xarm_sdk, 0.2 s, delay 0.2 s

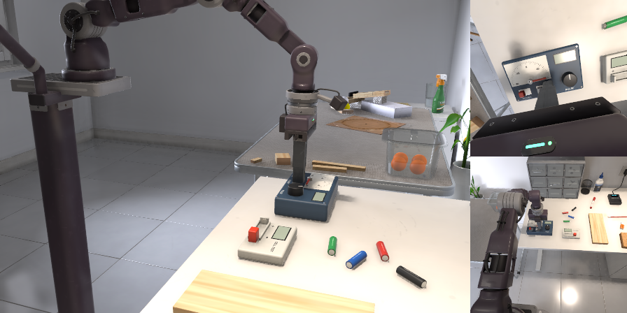R 648 -16 63, 0 0 -100, 0 -100 0, 0. Camera 823 -930 396, -32 90 -30, 94 33 0
arm.set_servo_cartesian([648.1, -15.5, 63.3, 180.0, 0.2, -0.1])
arm.set_gripper_position(0)

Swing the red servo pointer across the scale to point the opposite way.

arm.set_servo_cartesian([652.3, -15.8, 57.2, 179.9, 0.1, -0.1])
